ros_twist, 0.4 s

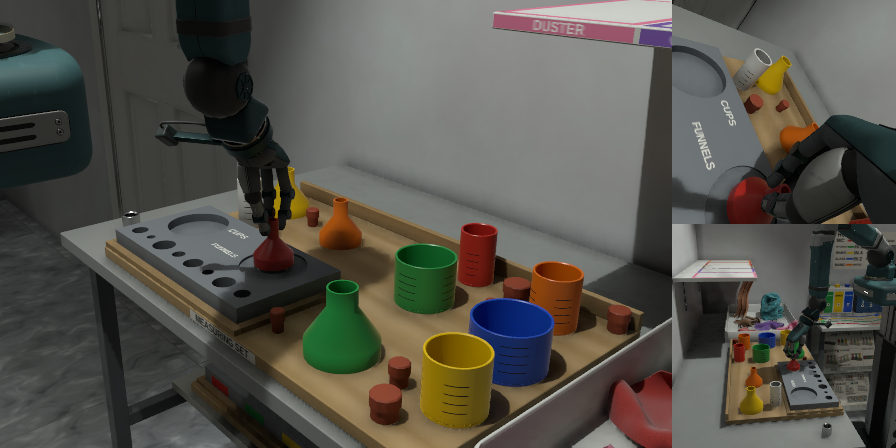R 474 179 113, 3 -7 -100, 88 47 0, 7, tips 15 35 124, 21 55 125, 4 59 125. Base. Camera -62 -587 477, 61 71 -37, 76 -65 1

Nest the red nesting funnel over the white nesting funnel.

twist: {linear: {x: -0.002, y: 0.002, z: -0.014}, angular: {x: 0.00, y: 0.00, z: 0.00}}
gripper: {position: 0.000}
thumb: {thumb_x: 0.000, thumb_y: 0.000, thumb_z: 0.000}
index: {index_x: 0.000, index_y: 0.000, index_z: 0.000}
middle: {middle_x: 0.000, middle_y: 0.000, middle_z: 0.000}
cmd_vel: {linear: {x: 0.000, y: 0.000}, angular: {z: 0.000}}
